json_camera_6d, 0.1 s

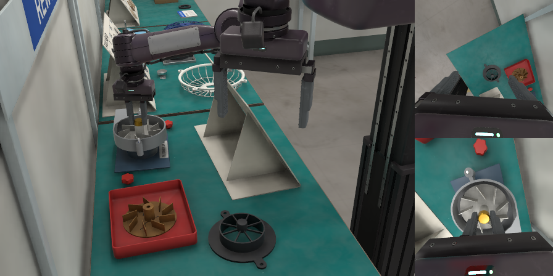R -203 -52 1333, 4 87 50, -99 -2 12, 26. L 80 -37 667, 4 86 50, -94 -14 32, 110. Base. Camera 1514, -4 -86 -50
{"right": {"position": [-0.203, -0.052, 1.333], "rotation": [-0.116, 0.501, -0.858, -0.992, -0.024, 0.120], "gripper": 0.026}, "left": {"position": [0.080, -0.037, 0.667], "rotation": [-0.343, 0.484, -0.805, -0.938, -0.141, 0.315], "gripper": 0.110}, "base": [0.000, 0.000, 0.000]}

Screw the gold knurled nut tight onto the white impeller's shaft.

{"right": {"position": [-0.203, -0.051, 1.332], "rotation": [-0.532, 0.443, -0.722, -0.846, -0.238, 0.478], "gripper": 0.000}, "left": {"position": [0.080, -0.037, 0.667], "rotation": [-0.343, 0.484, -0.805, -0.938, -0.142, 0.315], "gripper": 0.110}, "base": [0.000, 0.000, 0.000]}
